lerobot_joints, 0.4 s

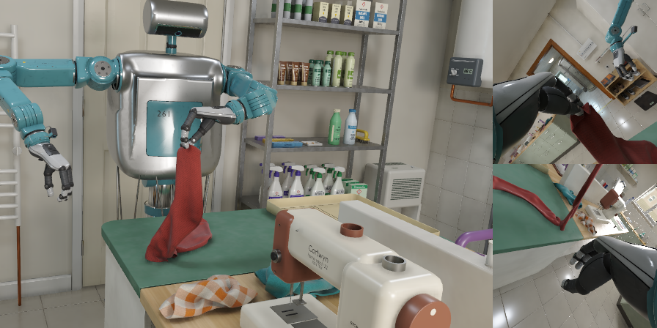R joints 26 90 -43 108 96 -35 -21, 407 -414 1002, 0 0 -100, 84 53 0, 35, tips 15 22 124, 21 72 126, 4 72 126. L joints 86 -2 -72 34 133 -55 -75, 596 -121 1173, 11 -54 -83, -1 84 -55, 0, tips 13 -41 126, 21 -53 126, 2 -52 126. Torso joints 404. Base. Camera 1829 -558 1417, -88 43 -21, 43 90 7
{"right_j1.pos": 26.5, "right_j2.pos": 89.5, "right_j3.pos": -43.2, "right_j4.pos": 108.0, "right_j5.pos": 96.2, "right_j6.pos": -35.5, "right_j7.pos": -21.3, "right_grip.pos": 37, "right_thumb_x.pos": 15.0, "right_thumb_y.pos": 21.5, "right_thumb_z.pos": 124.4, "right_index_x.pos": 21.4, "right_index_y.pos": 71.7, "right_index_z.pos": 125.5, "right_middle_x.pos": 3.9, "right_middle_y.pos": 72.3, "right_middle_z.pos": 125.5, "left_j1.pos": 85.7, "left_j2.pos": -1.6, "left_j3.pos": -71.6, "left_j4.pos": 34.0, "left_j5.pos": 132.8, "left_j6.pos": -54.9, "left_j7.pos": -75.5, "left_grip.pos": 0, "left_thumb_x.pos": 12.8, "left_thumb_y.pos": -40.9, "left_thumb_z.pos": 125.8, "left_index_x.pos": 20.6, "left_index_y.pos": -52.6, "left_index_z.pos": 126.0, "left_middle_x.pos": 1.8, "left_middle_y.pos": -51.5, "left_middle_z.pos": 126.3, "t1.pos": 403.9, "forward.pos": 0.0, "left.pos": 0.0, "turn_left.pos": 0.0}

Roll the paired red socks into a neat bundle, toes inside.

{"right_j1.pos": 26.5, "right_j2.pos": 89.5, "right_j3.pos": -43.2, "right_j4.pos": 108.0, "right_j5.pos": 96.2, "right_j6.pos": -35.5, "right_j7.pos": -21.3, "right_grip.pos": 37, "right_thumb_x.pos": 14.9, "right_thumb_y.pos": 21.1, "right_thumb_z.pos": 124.6, "right_index_x.pos": 21.3, "right_index_y.pos": 72.3, "right_index_z.pos": 125.5, "right_middle_x.pos": 3.8, "right_middle_y.pos": 72.2, "right_middle_z.pos": 125.0, "left_j1.pos": 82.2, "left_j2.pos": 7.1, "left_j3.pos": -73.5, "left_j4.pos": 48.2, "left_j5.pos": 130.2, "left_j6.pos": -53.0, "left_j7.pos": -71.0, "left_grip.pos": 0, "left_thumb_x.pos": 19.0, "left_thumb_y.pos": -80.6, "left_thumb_z.pos": 107.2, "left_index_x.pos": 19.2, "left_index_y.pos": -29.7, "left_index_z.pos": 114.6, "left_middle_x.pos": 4.6, "left_middle_y.pos": -38.0, "left_middle_z.pos": 119.3, "t1.pos": 403.9, "forward.pos": 0.0, "left.pos": 0.2, "turn_left.pos": 0.0}
